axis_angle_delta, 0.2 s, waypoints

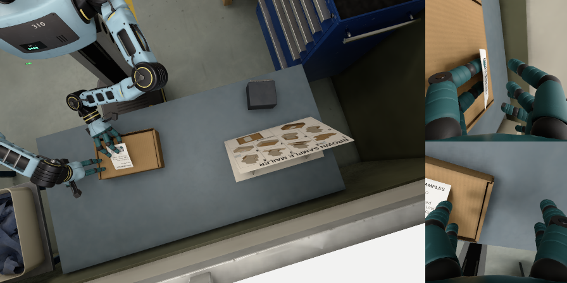R 551 -67 158, 0 0 -100, 20 -98 0, 112, tips 18 -66 131, 19 66 131, -19 66 131, -19 -66 131. L 494 64 156, 89 22 -41, 45 -15 88, 28, tips 18 23 131, 19 -22 130, -19 -23 131, -19 23 131. Base. Camera 685 408 1110, -12 4 -99, 28 96 0

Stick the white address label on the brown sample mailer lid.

right position: 1.5 1.6 -1.0; rotation: 0.01 -0.04 1.00 12.1; thumb: 0.0 0.0 0.0; index: 0.0 0.0 0.0; middle: 0.0 0.0 0.0; ring: 0.0 0.0 0.0
left position: -0.5 0.1 -1.5; rotation: 0.43 0.06 0.90 0.8; gripper: 2.9; thumb: 0.0 0.0 0.0; index: 0.0 -0.1 0.0; middle: 0.0 0.0 0.0; ring: 0.0 0.0 0.0
base: 0.0 0.0 0.0
